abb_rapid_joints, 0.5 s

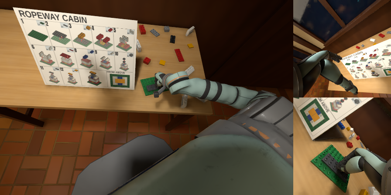R joints 4 58 -25 134 37 -89 92, 382 -291 727, 1 0 -100, 98 -21 1, 0, tips 11 42 103, 18 38 104, 3 40 104. L joints 150 49 -94 100 131 -95 109, 468 3 1179, 0 0 -100, -100 0 0, 81, tips 13 10 103, 18 -89 104, 3 -90 105. Torso joints 180. Base. Head -30 55. Camera 157 -37 1274, 32 -29 -90, -49 -87 10
T_ROB_R: MoveAbsJ [4.3,58.2,-24.7,134.5,37.3,-89.0,92.4], vmax, fine, tool0;
T_ROB_R: g_MoveTo 0.0;
T_ROB_R: Set_thumb [11.4,41.9,102.6];
T_ROB_R: Set_index [18.3,38.5,104.3];
T_ROB_R: Set_middle [3.2,40.2,104.2];
T_ROB_L: MoveAbsJ [149.7,49.1,-94.1,99.6,130.8,-94.9,108.7], vmax, fine, tool0;
T_ROB_L: g_MoveTo 80.6;
T_ROB_L: Set_thumb [12.7,10.3,103.3];
T_ROB_L: Set_index [17.8,-89.0,104.3];
T_ROB_L: Set_middle [3.4,-89.5,105.2];
Set_torso [179.6];
Set_base [0.0,0.0,0.0];
Set_head [-30.0,55.0];

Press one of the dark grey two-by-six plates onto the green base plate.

T_ROB_R: MoveAbsJ [4.2,57.4,-25.7,132.5,35.7,-86.8,91.5], vmax, fine, tool0;
T_ROB_R: Set_thumb [12.9,43.5,102.2];
T_ROB_R: Set_index [17.3,34.6,102.9];
T_ROB_R: Set_middle [3.1,39.2,104.0];
T_ROB_L: MoveAbsJ [149.4,48.8,-94.1,99.1,130.8,-94.9,108.4], vmax, fine, tool0;
Set_head [-29.9,54.9];
